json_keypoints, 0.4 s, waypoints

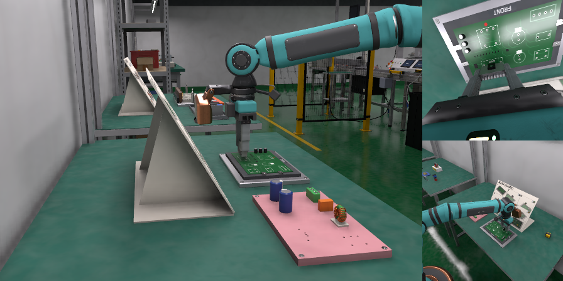R 743 -307 61, 0 0 -100, 11 99 0, 49. Camera 1104 712 321, -25 -94 -22, -96 26 -1
{"arm": {"points": [742.8, -307.5, 181.0, 739.3, -341.4, 60.9, 746.6, -273.0, 61.0]}}

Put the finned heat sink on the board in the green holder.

{"arm": {"points": [743.4, -306.2, 173.0, 740.4, -335.4, 52.9, 746.7, -276.5, 53.0]}}
